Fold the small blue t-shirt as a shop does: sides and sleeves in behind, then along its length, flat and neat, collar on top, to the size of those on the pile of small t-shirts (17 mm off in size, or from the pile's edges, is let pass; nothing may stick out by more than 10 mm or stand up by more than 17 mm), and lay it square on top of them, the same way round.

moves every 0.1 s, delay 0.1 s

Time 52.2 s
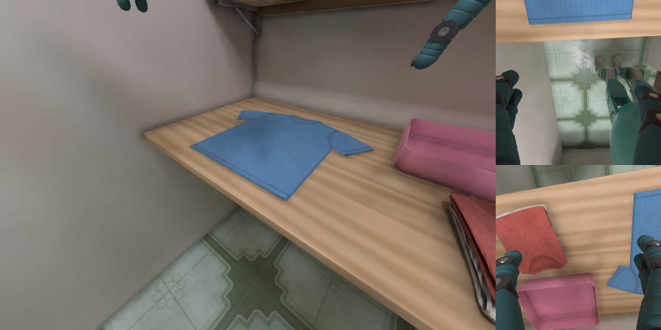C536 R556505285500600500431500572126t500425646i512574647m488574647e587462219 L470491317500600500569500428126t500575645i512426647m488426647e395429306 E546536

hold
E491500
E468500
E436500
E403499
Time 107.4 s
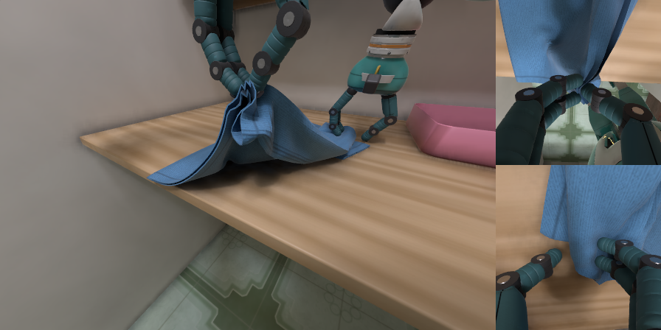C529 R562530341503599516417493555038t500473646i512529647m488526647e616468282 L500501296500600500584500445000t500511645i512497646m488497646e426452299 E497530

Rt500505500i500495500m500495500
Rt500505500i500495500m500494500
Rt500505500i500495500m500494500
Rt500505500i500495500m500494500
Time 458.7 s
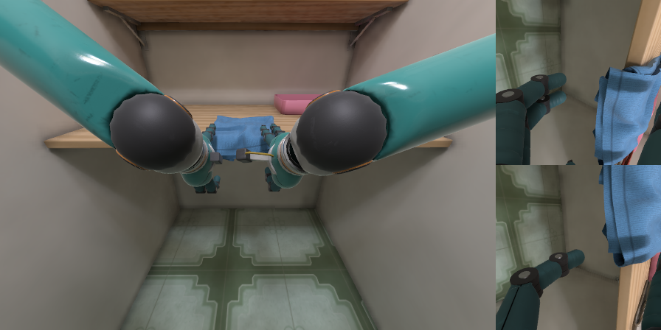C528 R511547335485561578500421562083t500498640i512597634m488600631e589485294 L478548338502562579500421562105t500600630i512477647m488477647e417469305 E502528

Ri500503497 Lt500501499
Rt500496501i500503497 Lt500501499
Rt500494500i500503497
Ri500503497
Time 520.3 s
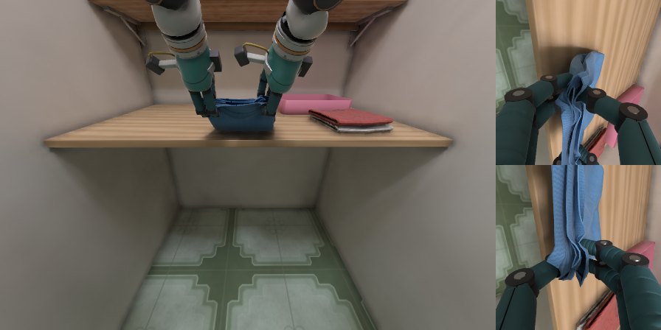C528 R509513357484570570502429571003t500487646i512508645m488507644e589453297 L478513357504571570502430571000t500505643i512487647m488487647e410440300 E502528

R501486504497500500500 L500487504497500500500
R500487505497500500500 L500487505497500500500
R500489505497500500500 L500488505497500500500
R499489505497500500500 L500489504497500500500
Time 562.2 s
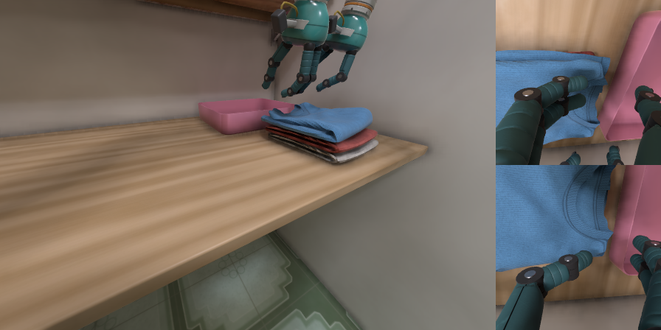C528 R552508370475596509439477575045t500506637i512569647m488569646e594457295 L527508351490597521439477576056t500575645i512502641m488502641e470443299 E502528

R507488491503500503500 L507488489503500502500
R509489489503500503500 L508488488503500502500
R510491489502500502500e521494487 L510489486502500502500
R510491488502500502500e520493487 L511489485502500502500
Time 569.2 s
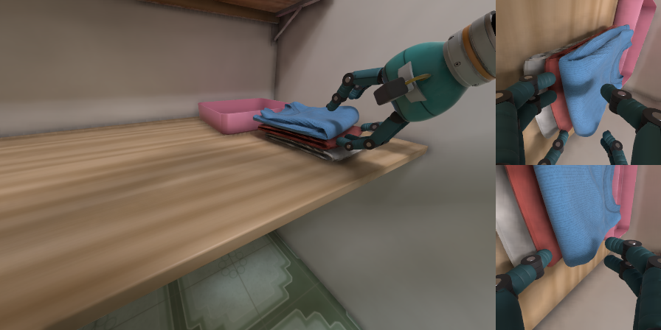C528 R569518349448554566470416545060t500461645i512538647m488538647e637459252 L547520328467560573466420550051t500534646i512467647m488467647e504445278 E502528

R503498497499500499500 L502499495499500499500
R503500497 L502499495
L502499497
hold
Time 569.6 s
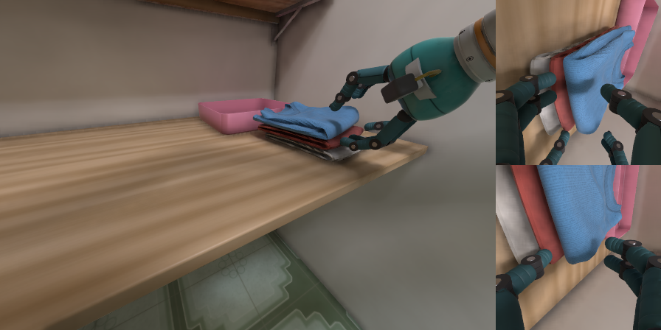C528 R570518347449555566469417546060t500461645i512538647m488538647e638457251 L548520326467561572466421551050t500534646i512467647m488467647e504444277 E502528

R500500500
hold
Rt500504500i500496500m500496500 Lt500496500i500504500m500504500
R500500501499500500500t500505500i500495500m500495500 L499500500498500498500t500489500i500511500m500511500
R499501501498500499500t500505500i500495500m500495500 L498501501496500497500t500495499i500504499m500504499
R498501502t500505500i500495500m500495500 L498500502495500496500t500498500i500502500m500502500
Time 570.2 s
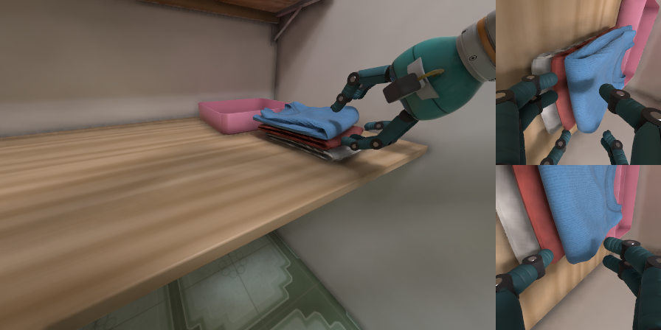C528 R570518347449556565469417547055t500463646i512535647m488535647e637457251 L548520325468562572465422552043t500531646i512471647m488470647e504444278 E502528

R498501502498500499500t500501500i500499500m500499500 L498501501495500496500t500499500i500501500m500501500
R498501502498500498500t500505499i500496499m500496499 L498500502495500496500t500491498i500507499m500506499
R498501502498500498500t500503500i500497500m500497500 L498501502495499496500t500497500i500503500m500503500
R499501502498500499500t500507499i500495499m500495499 L497501503495499497500t500498500
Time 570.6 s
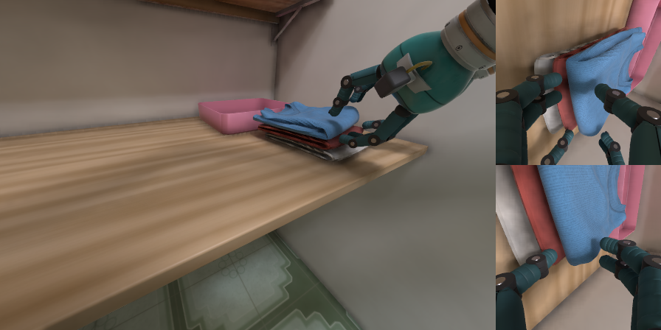C528 R569518348450559564467419549048t500467645i512532647m488532647e637458252 L547520326472569567461428557034t500526645i512475646m488474646e500441281 E502528

R499501503498500499500t500501500i500499500m500499500 L497502503495500497500t500493499i500506499m500506499
R498501504498500499500 L498501502496500497500t500499500i500501500m500501500
R497501504498500499500 L498501502496499497500t500492498i500506499m500506499
R498501503499500499500 L498500502497499498500t500503501i500498501m500499501
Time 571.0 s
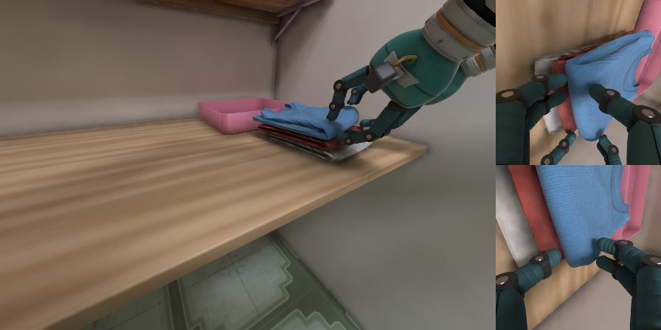C528 R569519349451562562466421551040t500471645i512528646m488529646e636458254 L546521327475575562457434562023t500520644i512480646m488479646e496441284 E502528

R498501502499500499500 L498500503497499498500
R498501502499500499500 L499501502497500498500
R498500502499500499500 L499501502498500498500i500499500
R499500501
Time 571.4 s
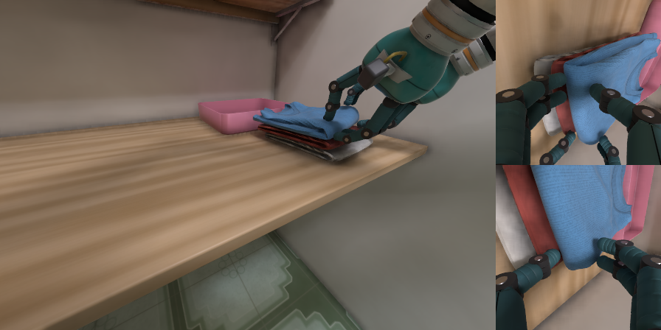C528 R568519350452563560465423553042t500470645i512529646m488529646e635459256 L545521328477578558454439564026t500522645i512478647m488479646e493440286 E502528

L500500500499500500500
L500500500
hold
hold
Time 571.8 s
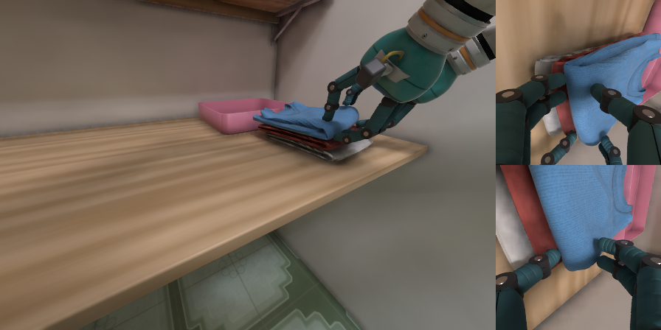C528 R567519351452564560464423553042t500470645i512529646m488529646e635459257 L545521328477579557454440565027t500522645i512478646m488479647e493440286 E502528

R499500501 L500501501
R499500502 L499502501
R499500502 L499502502
R499500502 L499502502
hold
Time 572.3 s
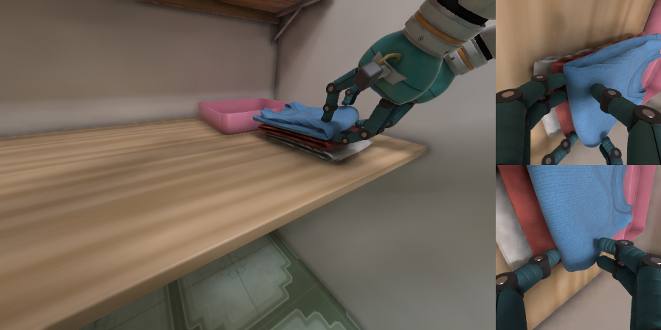C528 R567519351452564560464423553042t500470645i512529646m488529646e635459257 L545522329477579557454440565027t500522645i512479646m488479647e492441287 E502528

hold
L500501501i500498501
hold
Rt500503500i500497500m500497500 Lt500496500i500502501m500504500
Rt500504500i500496500m500496500 Li500504500m500505500
R499501500 Lt500496500m500505500
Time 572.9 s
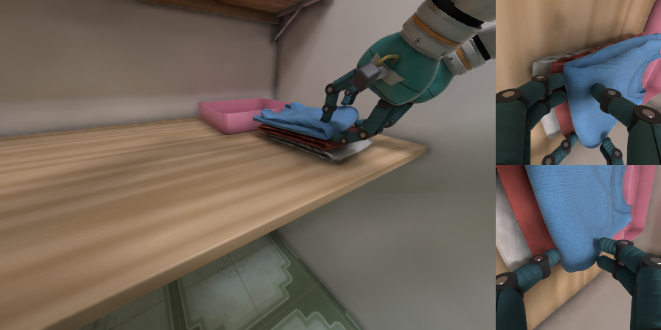C528 R567519352452564560464423553041t500471645i512529646m488529646e635459258 L545522329477579557454440565026t500522645i512479646m488479647e492441287 E502528

Rt500504500i500496500m500496500 Lt500496500i500505500m500505500
Rt500504500i500496500m500496500 Lt500496500m500505500
Ri500496500m500496500 Lt500495500i500504500m500505500
Rt500504500i500496500m500496500 Lt500495500i500505500m500505500
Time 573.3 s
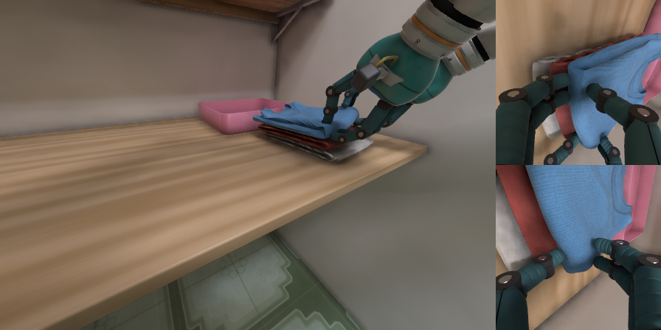C528 R567520352452564560464423553031t500476645i512524646m488524646e635459258 L545522329477579557454440565016t500517645i512484647m488485647e493441287 E502528

Rt500504500i500496500m500496500 L500500499t500495500i500505500m500505500
R499501501i500496500m500496500 L500501499t500495500i500505500m500506500
Rt500504500i500496500m500496500 Lt500494500i500506500m500506500
Rt500504500i500496500m500496500 Lt500494499i500506499m500507499
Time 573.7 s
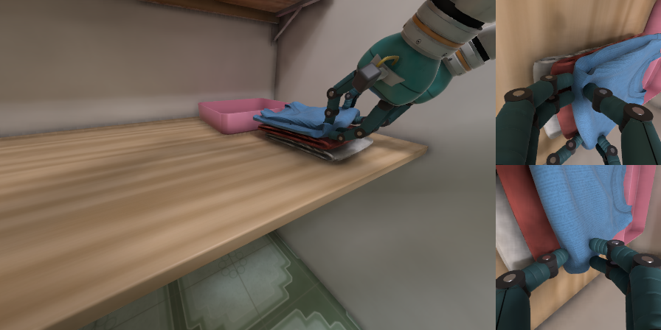C528 R566520352452564560464423553023t500480645i512519646m488520646e634460258 L545522329477579557454440565008t500513646i512488647m488489647e493441287 E502528

Ri500496500m500496500 Lt500493499i500507499m500507499
R500501500t500504500i500496500m500496500 L500500501t500493499i500507499m500507499
Rt500504500i500496500m500496500 Lt500498499i500507499m500507499
R500501500t500504500i500496500m500495500 Li500508499
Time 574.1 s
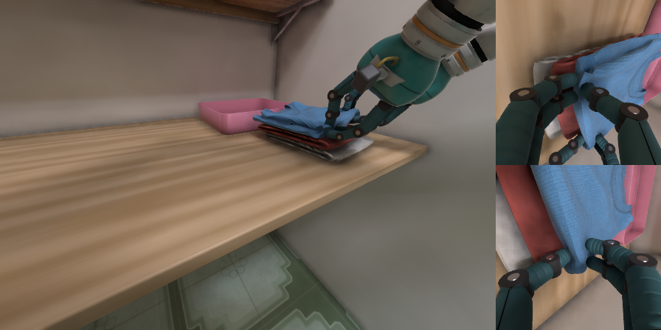C528 R566520352452564560464423553014t500484645i512515646m488515646e634460258 L545522329477579557454440565001t500510647i512491648m488493648e493441287 E502528

Rt500504500i500496500m500495500 Lt500491497i500506497m500507497
Rt500505500i500496500m500495500 Lt500484494i500510495m500511495
Rt500505500i500495500m500494500 Lt500478489i500514492m500515492
Rt500506500i500495500m500494500 Lt500478488i500516492m500516491
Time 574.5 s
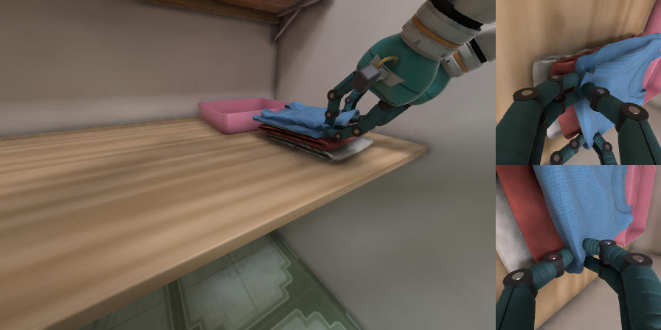C528 R566520352452564560464423553008t500487646i512512647m488512647e634460258 L545522329477579557454440565000t500511647i512492648m488495648e493441287 E502528

Rt500506499i500494499m500493499 Lt500478489
Rt500502499i500493499m500492499
Ri500492499m500491499
Ri500492499m500491499
Ri500492499m500491498
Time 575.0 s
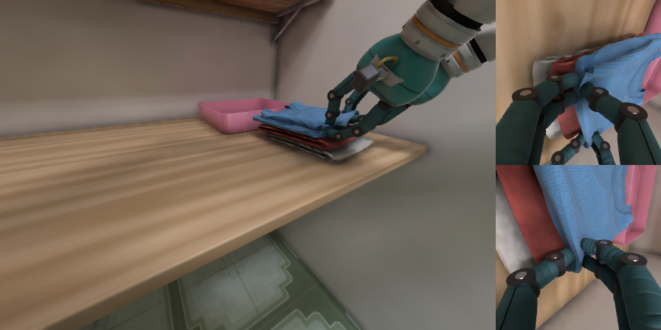C528 R566520352452564560464423553005t500487647i512509648m488509649e634460258 L545522329477579557454440565000t500510647i512492648m488495648e493441287 E502528

Rt500508497i500494497m500492496
Rt500515494i500489495m500488494
Rt500522490i500485492m500483491
Rt500523489i500484492m500482491
R500501500
R500502500 L500502499
R500504500 L500504499
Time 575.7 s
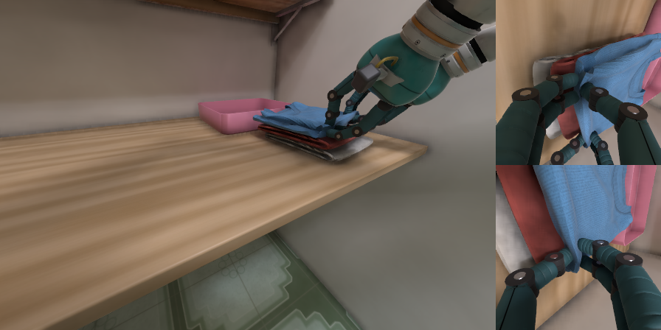C528 R566520352452564560464423553003t500487647i512506648m488506648e634460258 L545522329477579557454440565000t500510647i512492648m488495648e493441287 E502528

R500506500 L500505500
R500507500 L499504501
R501507500 L499504501
R501507500 L500505501
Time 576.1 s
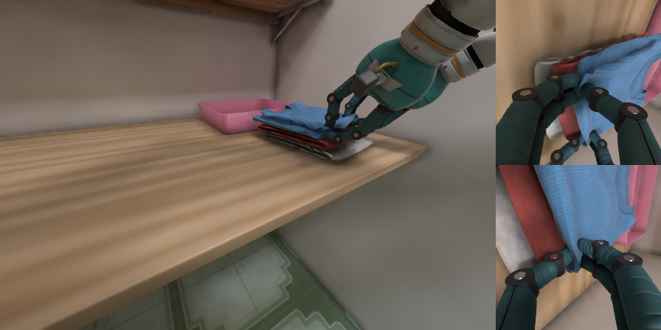C528 R566522352452564560464423553003t500487647i512506647m488507649e634461258 L545524329477579557454440565000t500510647i512493647m488494648e493442287 E502528

R500506500 L500505500
hold
R500505500
R501505499
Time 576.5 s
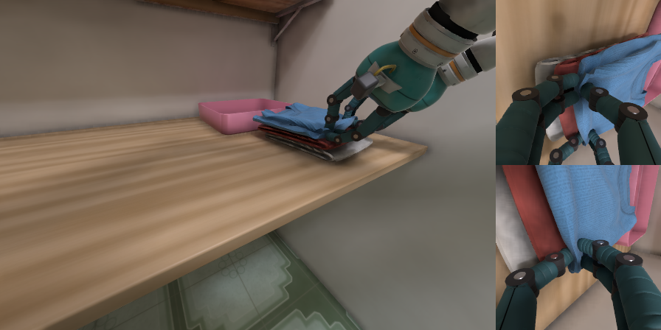C528 R566523352452563561464423553003t500487647i512506647m488507649e634461258 L545524329477579557454440565000t500510647i512493647m488494648e493443287 E502528

R502504497t500521490 L501503498
R504504496 L502503497
R504504496 L502503497
R504504495 L503503496
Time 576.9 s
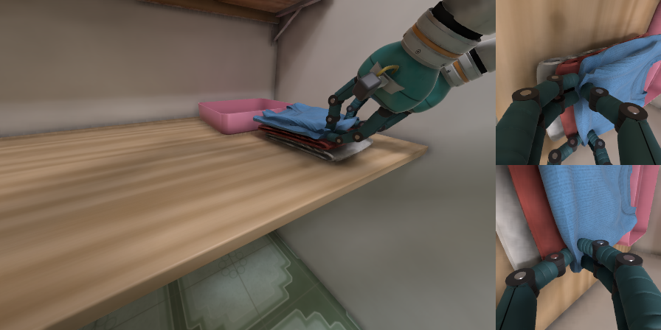C528 R567523351452563561464423552003t500487646i512506647m488508649e635461257 L545524328477579557454440565000t500510647i512493647m488494648e494443287 E502528

R505503495 L503503496
R505503496 L503503496
hold
hold
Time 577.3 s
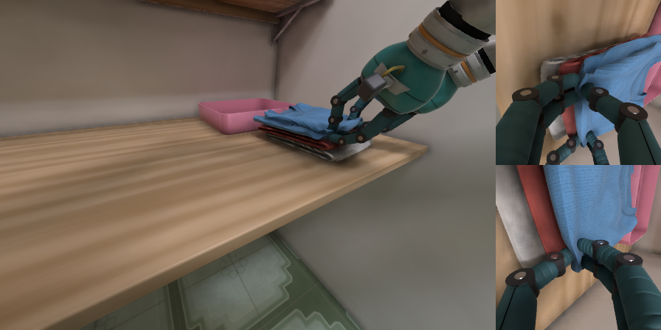C528 R568523349452563561464423552003t500487646i512506647m488508649e636460256 L546524327477579557454439565000t500510647i512493647m488494648e494443286 E502528

R502503499
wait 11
L501502499
R501501499498500499500 L500500499
R501500499 L500498499499500499500
R501498499497500499500 L500497499498500499500
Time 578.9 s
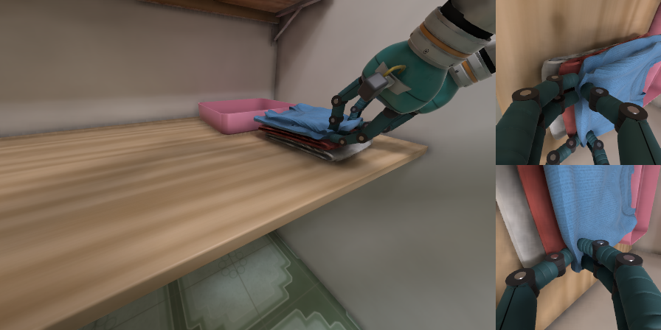C528 R568523349452564560464423553003t500487646i512506647m488508649e636460256 L546524327477579557454440565000t500510647i512493647m488494648e494442286 E502528

R500496499497500498500 L500496499498500499500
R500495499497500498500 L500494500498500499500t500481491i500514494m500514493
R500494500497500498500 L500493500498500498500t500486494i500510496m500511495e497493500
R500493500497500498500 L500493500t500488495i500508497m500509496
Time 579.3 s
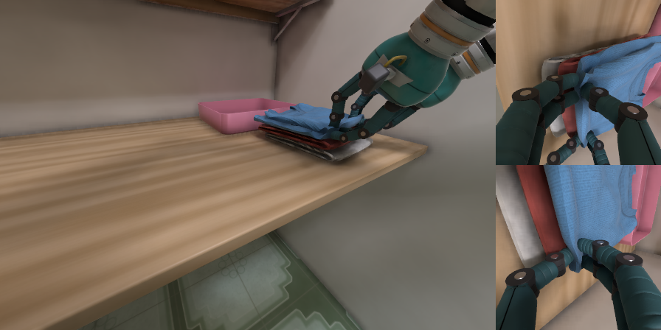C528 R568521348454567557462426556002t500487646i512506647m488507649e635459256 L546522327478581554453443567000t500510647i512493647m488494648e492440287 E502528

R500493500496500498500 L501494500498500498500
R501494500495500497500 L502494499496500498500
R502494499493500495500 L502493499495500497500i500509496
R503494498492500495500 L502493498495500497500
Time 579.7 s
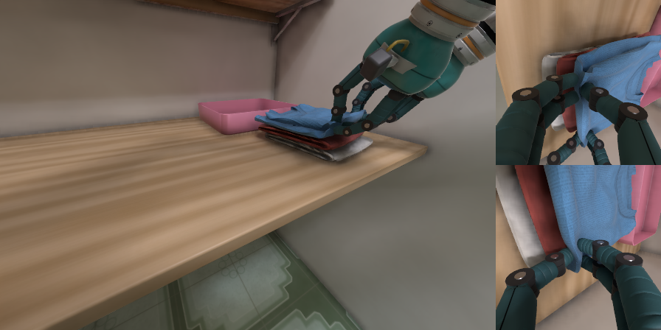C528 R568519348456572554460431560002t500487647i512506647m488507649e635458257 L547519327481583552451446569000t500510647i512492648m488494648e491439287 E502528

R503493497492500495500 L502494497496500497500
R503495497493500495500 L503496496496500497500
R503496498493500495500 L503496496496500497500
R503496498493500496500 L502497497496500497500
